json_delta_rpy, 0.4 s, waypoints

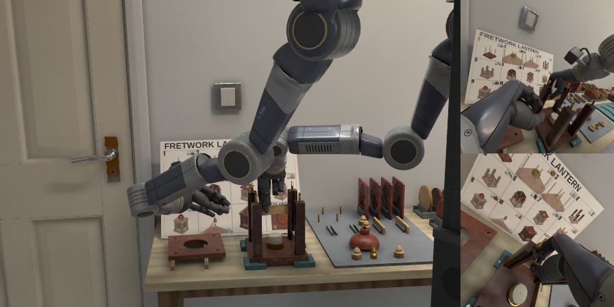R 523 19 112, 0 0 -100, 87 -50 0, 1, tips 16 38 124, 23 54 125, 6 55 125, -10 42 56, -22 42 51. L 502 167 146, -36 -79 -49, -83 51 -22, 11, tips 15 -34 124, 21 -60 126, 4 -60 125, -12 -60 122, -28 -62 109. Base. Camera -661 887 581, 82 -53 -21, -54 -84 -3

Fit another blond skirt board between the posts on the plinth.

{"right": {"position": {"x": 0.1, "y": -2.1, "z": -60.6}, "rotation": {"roll": 0.1, "pitch": -0.1, "yaw": 0.0}, "grip": 0.00, "thumb": {"thumb_x": 2.5, "thumb_y": 12.9, "thumb_z": -4.3}, "index": {"index_x": -2.1, "index_y": -9.4, "index_z": -3.9}, "middle": {"middle_x": -0.2, "middle_y": -4.5, "middle_z": -2.0}, "ring": {"ring_x": -0.1, "ring_y": 0.3, "ring_z": -0.1}, "little": {"little_x": 0.8, "little_y": -0.8, "little_z": 0.8}}, "left": {"position": {"x": -0.9, "y": -0.5, "z": 0.3}, "rotation": {"roll": 0.2, "pitch": 0.0, "yaw": 0.0}, "thumb": {"thumb_x": 0.0, "thumb_y": 0.1, "thumb_z": 0.2}, "index": {"index_x": 0.0, "index_y": -0.9, "index_z": 0.0}, "middle": {"middle_x": 0.0, "middle_y": 0.3, "middle_z": 0.5}, "ring": {"ring_x": 0.0, "ring_y": 0.1, "ring_z": 0.0}, "little": {"little_x": 0.1, "little_y": 0.0, "little_z": 0.0}}, "base": {"forward": 0.2, "left": -0.3, "turn_left": 0.0}}
